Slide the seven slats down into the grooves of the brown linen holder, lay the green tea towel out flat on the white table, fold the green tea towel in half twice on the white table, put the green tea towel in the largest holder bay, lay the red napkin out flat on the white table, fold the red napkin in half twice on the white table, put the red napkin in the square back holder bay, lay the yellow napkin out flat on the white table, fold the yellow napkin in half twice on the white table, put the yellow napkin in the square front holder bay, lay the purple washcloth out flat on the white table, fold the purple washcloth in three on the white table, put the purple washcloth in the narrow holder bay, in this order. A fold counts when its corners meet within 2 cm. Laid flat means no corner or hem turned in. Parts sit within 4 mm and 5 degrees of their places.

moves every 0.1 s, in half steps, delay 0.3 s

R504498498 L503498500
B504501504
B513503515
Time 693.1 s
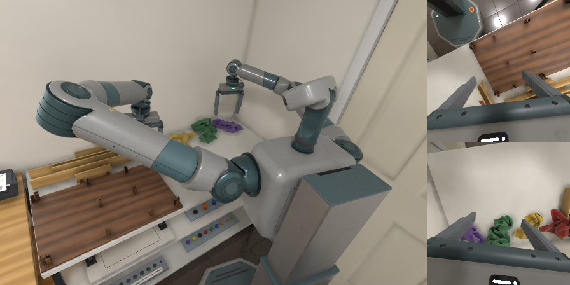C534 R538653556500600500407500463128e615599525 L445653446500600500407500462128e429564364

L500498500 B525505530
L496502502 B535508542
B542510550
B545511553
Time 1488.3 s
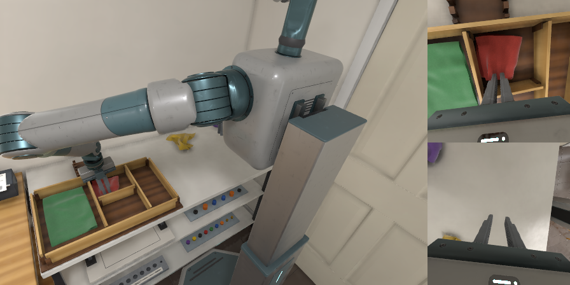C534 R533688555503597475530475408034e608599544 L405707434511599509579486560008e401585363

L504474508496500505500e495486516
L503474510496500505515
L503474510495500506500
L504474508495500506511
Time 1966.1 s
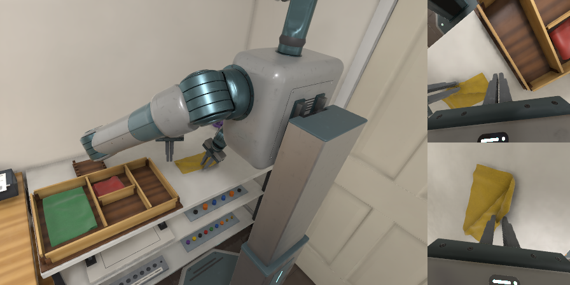C534 R511711503472593524568537437019e577603540 L467688479500600499402500479004e423617406

R504476495
R504472495497500498500
R504472495495500494504
R502474501488498486500
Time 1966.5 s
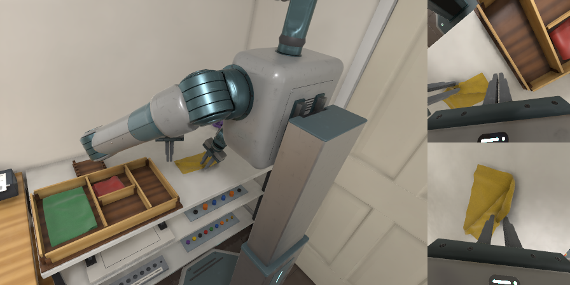C534 R511710503471593524569537438025e577603541 L467688479500600499402500479004e423617406

R499476502484496478497
R498478503478496473500
R496478502476496472500
R496482502480498477500
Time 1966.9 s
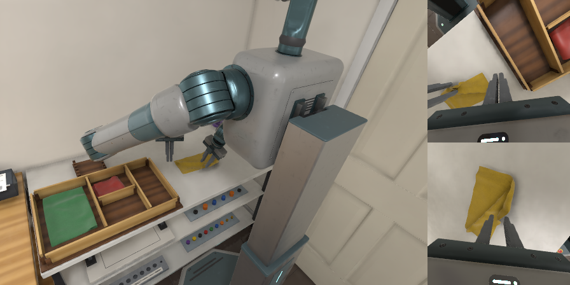C534 R512705502474594521570533437029e577599542 L467688479500600499402500479004e423617406

R496486499485498483500e465460506
R498490499
R500494500496498495500
hold
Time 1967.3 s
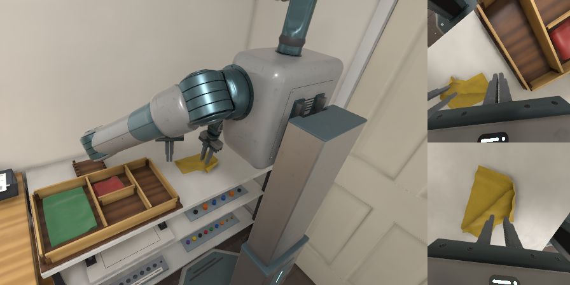C534 R511702503489599509575515435026e571589545 L467688479500600499402500479004e423617406

hold
hold
hold
R501500498500500500503
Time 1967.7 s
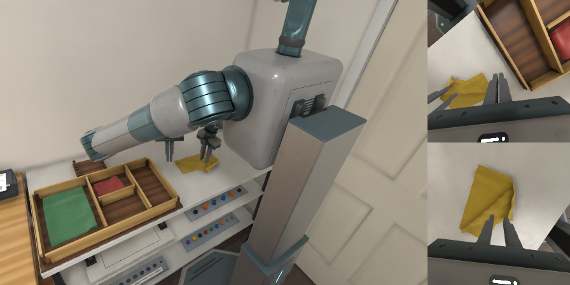C534 R511701503493600505576509436026e568586545 L467688479500600499402500479004e423617406

R502502497500498500500
R502504497498496499490
R502508497498490496500
R502512497498486496494
R502514497498482496500e491504496
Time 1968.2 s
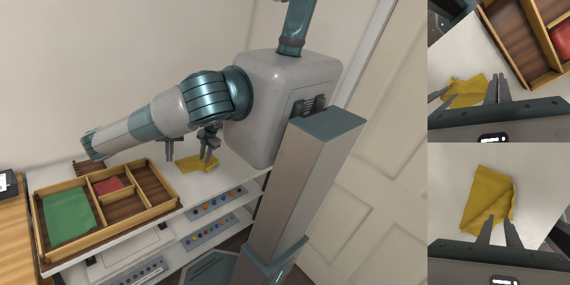C534 R511701503493600505576509436029e568586545 L467688479500600499402500479004e423617406

R504516498496480495496e496510495
R505518496496478495500
R502518497496480495500
R504518495496482495500e490510493
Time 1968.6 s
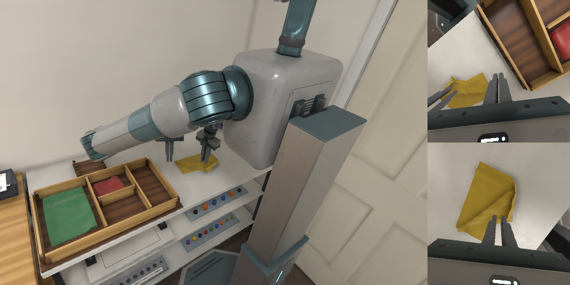C534 R511703503495600504581506441013e566586545 L467688479500600499402500479004e423617406

R502516497498484496500e496516495
R502516497498488499500e501518496
R502514497500492500503e501514496
R501514498502496501503
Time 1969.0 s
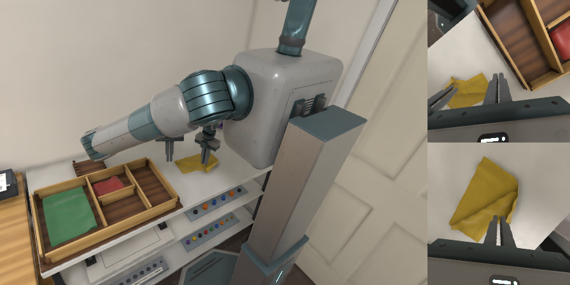C534 R511707502498600501587502451008e565588544 L467688479500600499402500479004e423617406

R501514498500498503495
R501514498502500504500
R503512500
R503512500502500504500
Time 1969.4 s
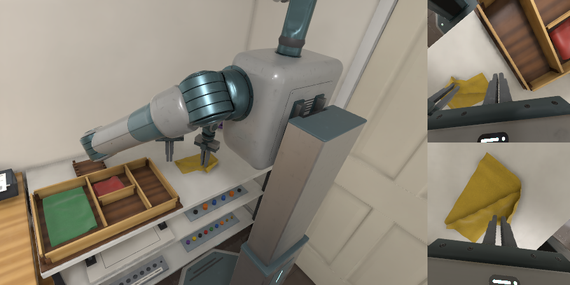C534 R511709502499600501590501456011e565590543 L467687479500600499402500479004e423617406

R503512500502500504504
R502512497
R502512497502500504506
R504508495502500504500
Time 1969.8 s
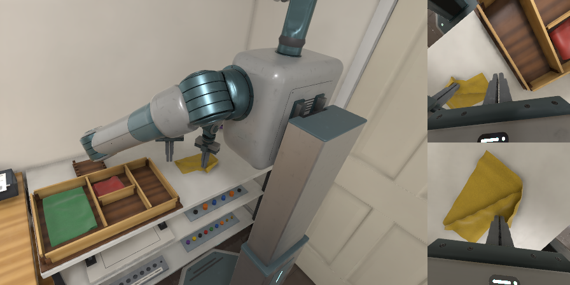C534 R511712502497600501590503456003e566592542 L467688479500600499402500479004e423617406

R505504496504500505506
R506502495
R508502496502500504506
R509500494
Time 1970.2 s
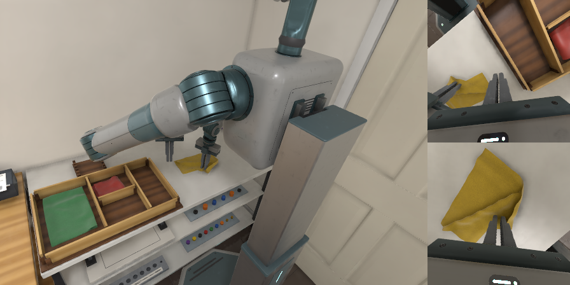C534 R511714502495600502590506457009e567594542 L467688479500600499402500479004e423617406

R512502494502500501507
R512502494500500500500
R512502494500500497508
R512504494
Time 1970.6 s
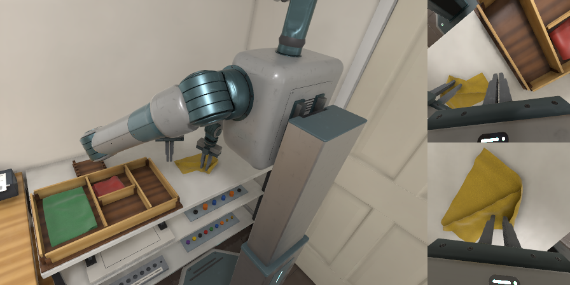C534 R512714501493600503590508457021e569595542 L467688479500600499402500479004e423617406

R512504494498500496507
R513504493
R515504494500500497507
R515504494500500497500
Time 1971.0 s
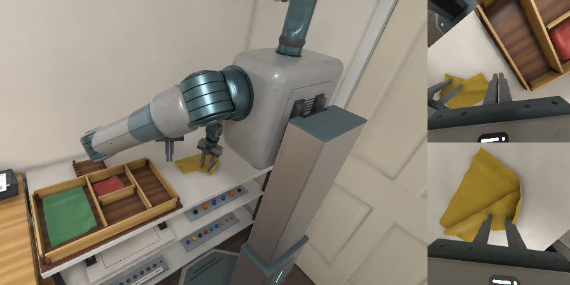C534 R514714501493600503590508457035e570595542 L467688479500600499402500479004e423617406

R515504494500500497508
R513504493
R513504493500500497507
R513502493
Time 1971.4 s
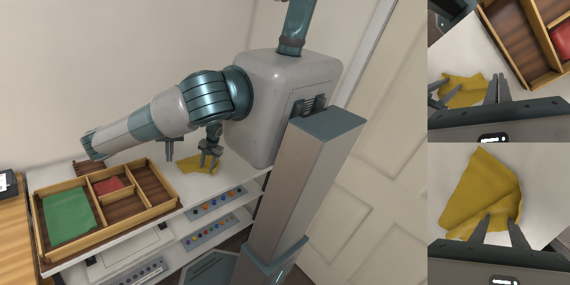C534 R515714500495600502590506456049e570595542 L467688479500600499402500479004e423617406

R514502495500500500507
R514502495500500500500
R512500494500500500503
R511494496500500497500
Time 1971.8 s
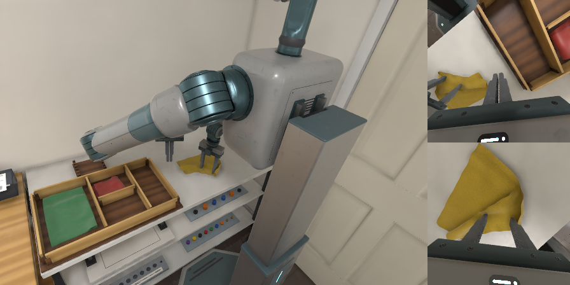C534 R517714499496600502590504456063e570595542 L467688479500600499402500479004e423617406

R508490496
R504482498500500497500
R502478497500500497497
R501476498500500497496
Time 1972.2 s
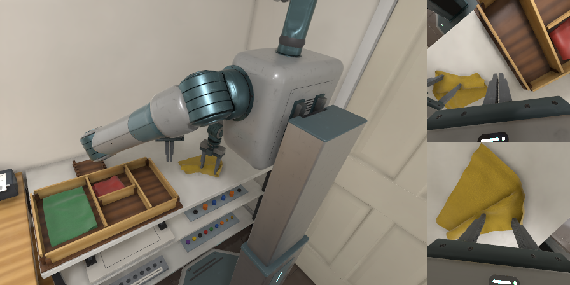C534 R519714498497600501590503456072e571596543 L467688479500600499402500479004e423617406

R502476497500504497494
R502476494498512499500
R504474488498520499489
R505474484498530499500e506496502
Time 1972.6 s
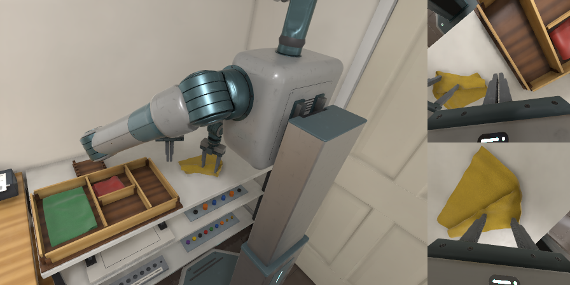C534 R519711498499600501590502456068e571594543 L467688479500600499402500479004e423617406

R506474482498536499489e509502502
R507476480500540500500e512506501
R509478482500540500496
R507480485500532500500
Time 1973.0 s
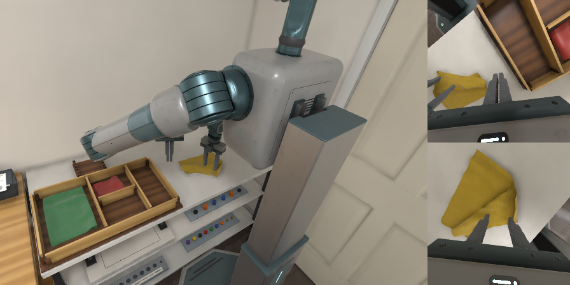C534 R519707497499600500585501448052e572592544 L467688479500600499402500479004e423617406

R505486486500524500500
hold
R502496494
hold
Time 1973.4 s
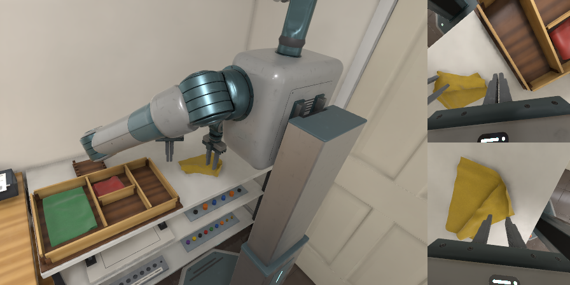C534 R521704494500600500573500431037e574593544 L467688479500600499402500479004e423617406

hold
R503500500500496500497
R503502500500488500490
R504504501500478500500
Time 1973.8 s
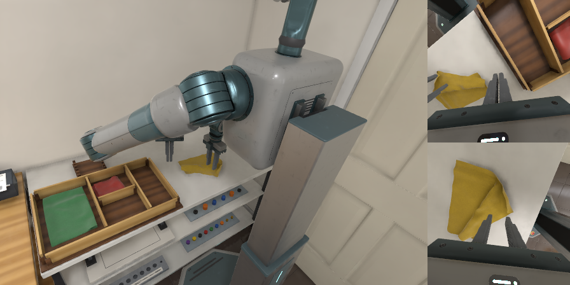C534 R521703493500600500567500426037e575594544 L467688479500600499402500479004e423617406

R507506500500470500492
R506508502500462500500
R506510502500460500492
R508512503500458500500
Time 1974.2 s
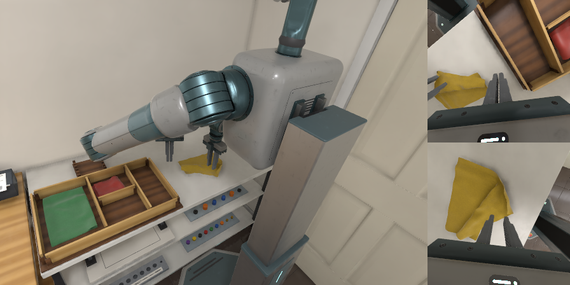C534 R521703493500600500571500430027e574594544 L467688479500600499402500479004e423617406

R508512503500458500496
R508512503500458500500e494496501
R506512502500462500500e504506498
R506514502498472499500e505512496
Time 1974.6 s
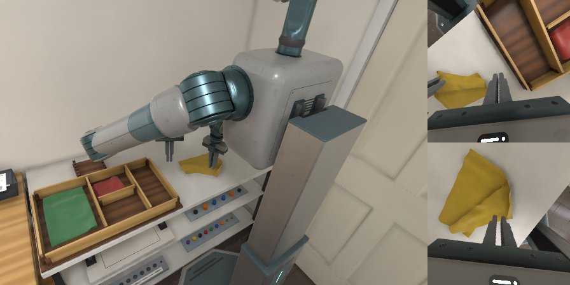C534 R522705494500600500587500450004e573592545 L467688479500600499402500479004e423617406

R504514501500482497500
R503516500498490496500
R501514498498496496500
R501516498499500494500
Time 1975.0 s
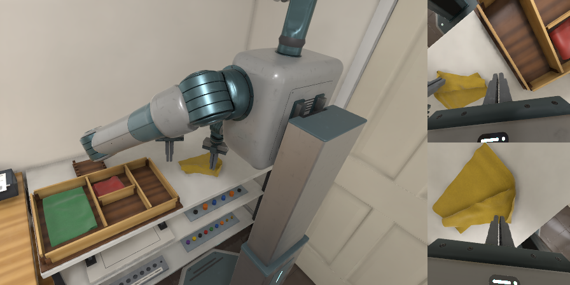C534 R523708495500600499595499469004e572592544 L467688479500600499402500479004e423617406

R501516498499500494500
R501516498499500494500
R501516498498500496500
R501514498498500496500
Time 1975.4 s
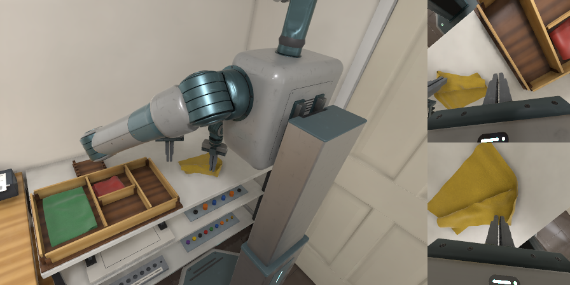C534 R523711495503600498596496472004e571594543 L467688479500600499402500479004e423617406

R503514500498500496505
R504510498499500494500
R505508496499500494505
R508504496
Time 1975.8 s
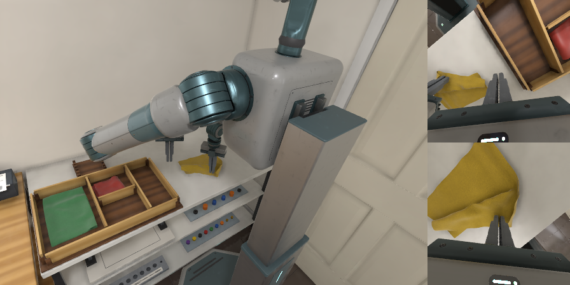C534 R523714495506600497596493472004e569595542 L467688479500600499402500479004e423617406

R508502496500500497506
R511502496
R511504496500500500507
R514504495
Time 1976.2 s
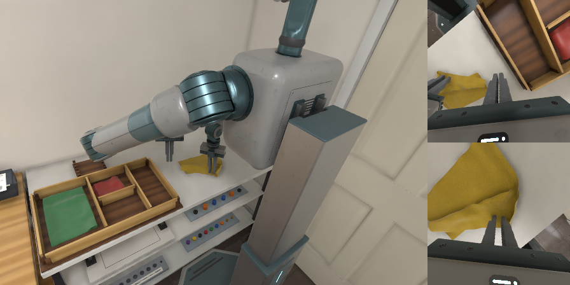C534 R524714495509600497595491472020e568596542 L467688479500600499402500479004e423617406

R514504495500500500506e518514499
R515504494500500503500
R514504495500500503506
R514504495500500503500
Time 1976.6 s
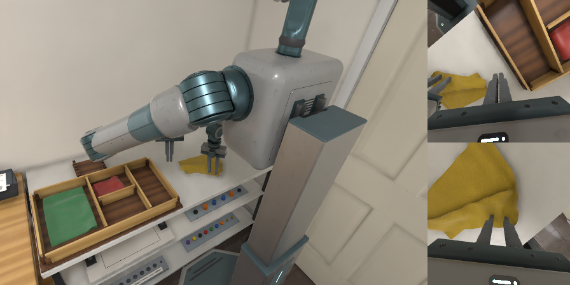C534 R525714494508600497596491472033e569596542 L467688479500600499402500479004e423617406

R512504497500500503506
R514504495502500504500
R514504495502500504506
R515502494
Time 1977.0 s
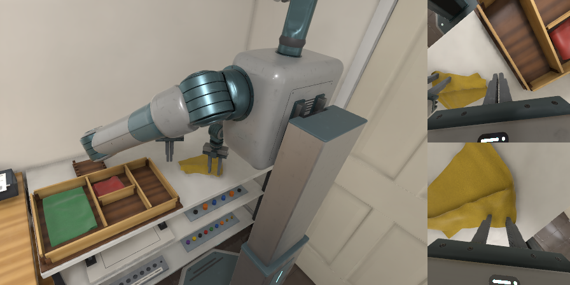C534 R526714494506600497596493472039e572597542 L467688479500600499402500479004e423617406

R514502495502500501506
R514502495
R512502497502500501505
R514502495
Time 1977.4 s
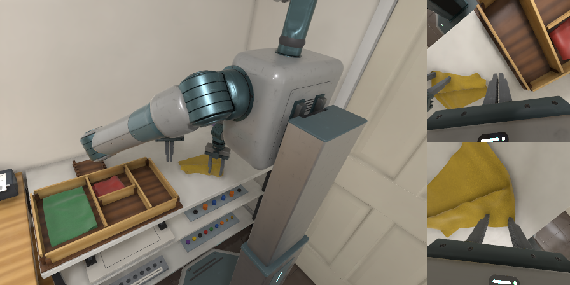C534 R528714493503600498596496472058e575598543 L467688479500600499402500479004e423617406

R511502496499500502503
R509496494
R508492496500500500500
R504484498502500501500
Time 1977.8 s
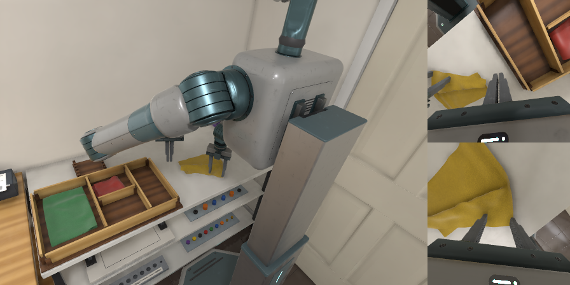C534 R530715493502600499596498472066e577599543 L467688479500600499402500479004e423617406

R501478498
R500474500
R500474500500502503491
R499472504500504503500
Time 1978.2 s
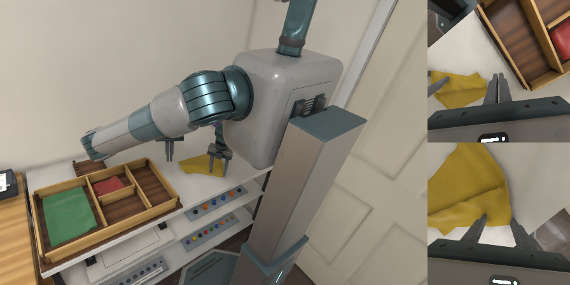C534 R531713493501600499596499472066e578598543 L467688479500600499402500479004e423617406

R498472506500508503486
R492470511500512500500
R489470514500514500494
R490474513500512500500
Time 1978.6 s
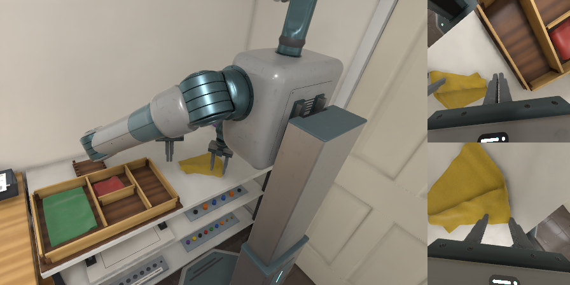C534 R530709493500600499596500471044e580596544 L467688479500600499402500479004e423617406

R493482510500510500500
R496490505
hold
hold
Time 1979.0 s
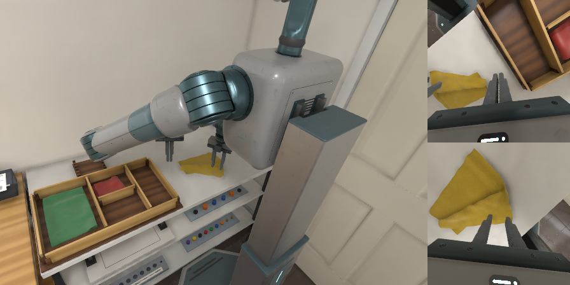C534 R529704495500600499593500464037e581593546 L467688479500600499402500479004e423617406

R501498498
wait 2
R501498498500502500500 L503500500500506500500
R502498497 L503500500500512500505
R504498498500504500500 L504502501500522500500
R505498496500506500500 L506504502502532501503
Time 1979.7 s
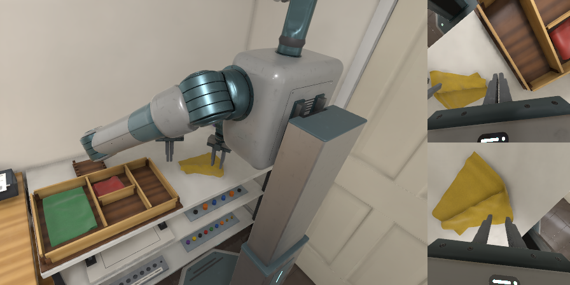C534 R528704496500600499592500462037e581593546 L467688479500600499402500479004e423617406

R505498496500508500500 L506506505502540501500
R506500495500508500500 L508506506500546500503
R506500495500508500500 L508506506500548500500
R506500495500508500500 L508506506500548500503
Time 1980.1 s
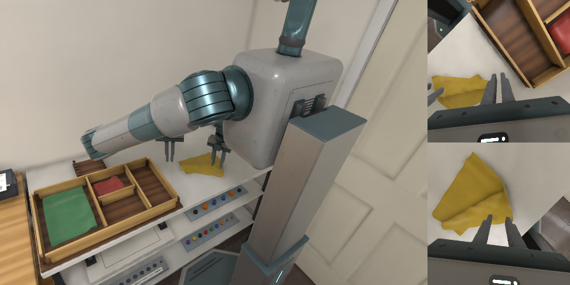C534 R528704496500600499592500460037e582593546 L467688479500600499401500489011e422617407

R506498495502510501500 L508506503500546500500
R505498496503510500500 L508506503500546500503
R505498496501510498500 L508506503502546501500
R505498496500508500500 L509506504502548501503
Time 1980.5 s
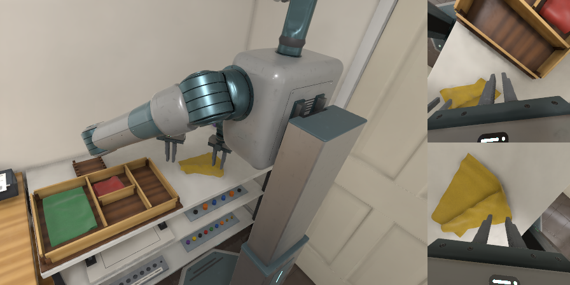C534 R529704495500600499590500456037e583594546 L469690481500600500401500517017e422615410

R505500496500508500500 L508506506500548500500
R506500495500508500500 L508506506500546500504
R506500495500508500500 L508506506500546500500
R506498495500510500500 L508508503500546500503e498484519
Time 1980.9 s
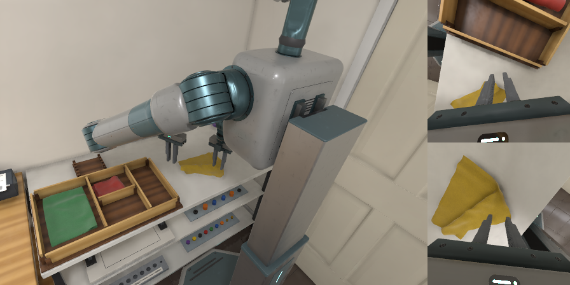C534 R530704495500600500587500451037e584595546 L470691481499600500409499542023e422613412

R506498495500510500500 L508508503500546500500
R506498495500510500500 L508506506500546500500
R505498496500508500500 L508506506500548500500
R505498496500508500500 L508506506503548500504
